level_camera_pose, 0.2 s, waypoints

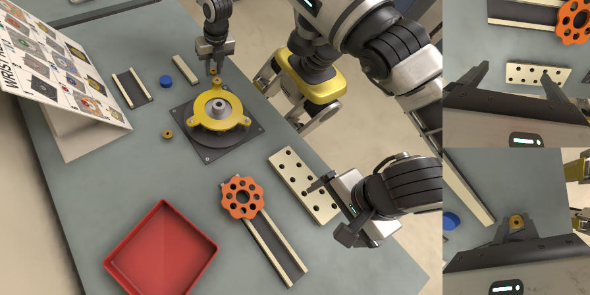R 17 529 558, 0 100 0, 94 0 34, 29. L 270 450 81, 0 100 0, -45 0 89, 110. Base. Camera 566, 7 89 45, 100 -8 0
R504632390500600500594500534029 L568613270500600500455500589110 B500500500

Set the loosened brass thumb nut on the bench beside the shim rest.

R504636390500600500594500533000
